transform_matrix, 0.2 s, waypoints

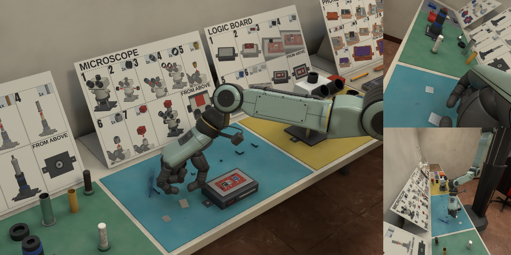R 515 336 33, -10 4 -99, 49 87 -1, 8, tips 22 37 128, 23 76 131, 8 52 90, -13 48 80. Camera -154 936 790, 62 -58 -53, -68 -74 1
matrix: -0.865 0.492 -0.099 0.515 0.490 0.870 0.045 0.336 0.109 -0.010 -0.994 0.033; gripper: 0.008; thumb: 0.022 0.037 0.128; index: 0.023 0.076 0.131; middle: 0.008 0.052 0.090; ring: -0.013 0.048 0.080

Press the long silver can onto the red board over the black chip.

matrix: -0.865 0.492 -0.095 0.515 0.490 0.871 0.049 0.336 0.106 -0.004 -0.994 0.033
